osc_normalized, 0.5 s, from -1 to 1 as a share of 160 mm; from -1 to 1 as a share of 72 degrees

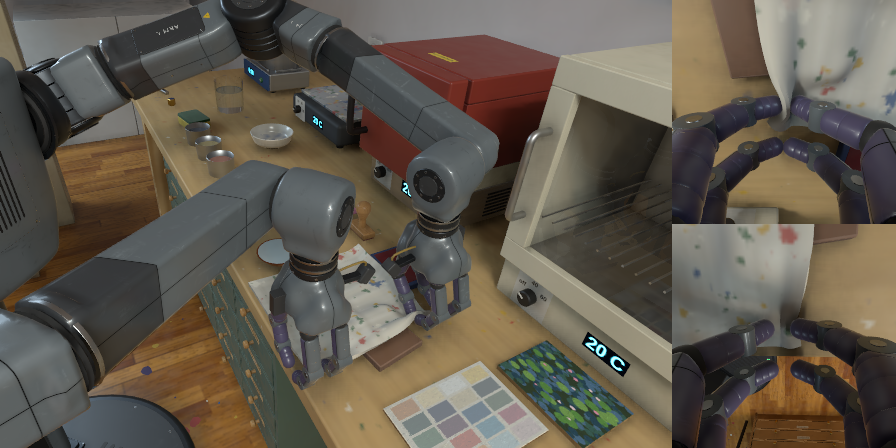R 556 65 20, -3 0 -100, 73 -68 -2, 14, tips 22 -17 174, 22 15 173, -22 15 173, -22 -15 173. L 711 228 20, 6 9 -99, -73 68 2, 5, tips 22 14 172, 22 -10 171, -22 -9 171, -22 9 171. Camera 694 -369 568, -20 81 -56, 96 27 5

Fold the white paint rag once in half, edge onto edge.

[-0.027, 0.027, -0.002, 0.000, 0.000, 0.000, 0.99, 0.000, 0.032, -0.003, 0.000, -0.033, -0.007, 0.000, -0.035, -0.006, 0.000, 0.033, -0.007, -0.027, 0.026, -0.003, 0.000, 0.000, 0.000, 1.00, 0.000, -0.034, -0.002, 0.000, 0.034, -0.003, 0.000, 0.032, -0.004, 0.000, -0.031, -0.002]
